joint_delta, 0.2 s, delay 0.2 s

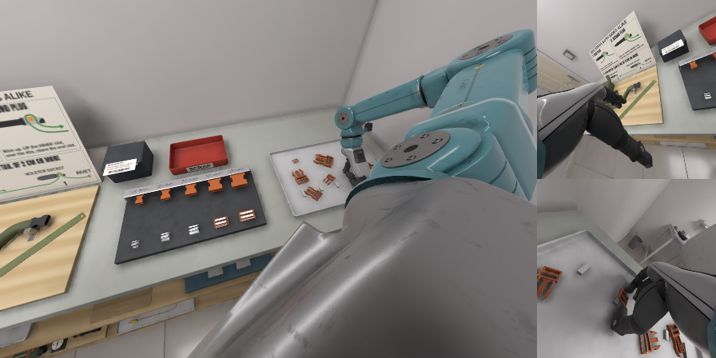R joints 44 97 -81 94 112 -80 -159, 161 -542 1, 0 0 -100, -83 56 0, 18, tips 17 23 106, 17 69 107, 6 44 74. L joints 52 36 -24 129 41 -116 44, 462 226 227, 0 0 -100, -100 0 0, 96, tips 15 12 123, 21 -106 124, 4 -106 125. Torso joints 327. Base. Head -49 52. Camera 111 -57 526, 41 -47 -78, -75 -66 0

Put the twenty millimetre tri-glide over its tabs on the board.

R500499500500500501500494t501505500i501497500m500500500
